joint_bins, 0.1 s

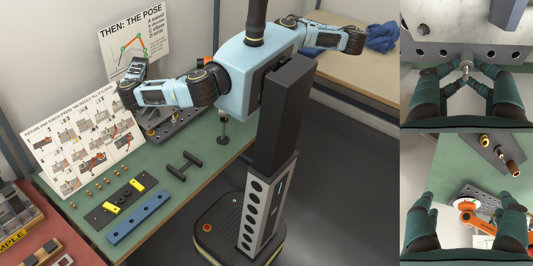R joints 97 144 -110 135 97 -62 -140, 251 -420 1041, 41 29 -87, -58 81 0, 112, tips 19 -66 131, 19 66 131, -19 66 131, -19 -66 131. L joints 69 26 -89 74 66 -69 -38, 568 119 928, 19 -3 -98, -1 100 -4, 16, tips 18 16 130, 19 -16 130, -19 -5 126, -19 5 126. Torso joints 823. Base. Camera -520 880 1987, 48 -52 -70, -74 -68 -1

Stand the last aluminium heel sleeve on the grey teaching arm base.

128 128 128 128 128 128 128 255 128 128 128 128 128 128 128 128 128 128 128 128 127 128 128 128 127 129 128 3 128 128 128 128 128 128 128 128 128 128 128 128 128 128 128 128
